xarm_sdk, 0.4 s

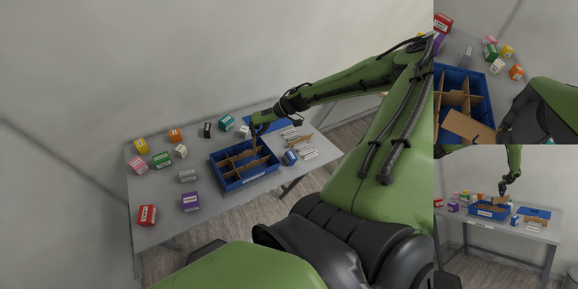R 456 -374 155, 4 5 -100, 58 81 6, 0, tips 15 39 124, 17 52 126, 6 44 63, -10 43 56. Base. Head -25 52. Camera 118 -32 664, 56 -26 -79, -42 -91 0
arm.set_servo_cartesian([456.4, -374.0, 154.8, 176.6, 0.0, 144.3])
arm.set_gripper_position(0)
arm.move_thumb(15.5, 38.9, 124.2)
arm.move_index(17.0, 51.8, 125.7)
arm.move_middle(6.5, 44.5, 63.1)
arm.move_ring(-9.9, 42.6, 55.7)
base.move(0.0, 0.0, 0.0)
head.move(-25.1, 52.1)

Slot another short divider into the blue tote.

arm.set_servo_cartesian([414.7, -302.8, 157.8, 176.3, 0.3, 167.4])
arm.move_thumb(17.9, 49.8, 120.4)
arm.move_index(18.4, 41.4, 121.9)
arm.move_middle(6.5, 44.5, 63.0)
arm.move_ring(-9.9, 42.7, 55.6)
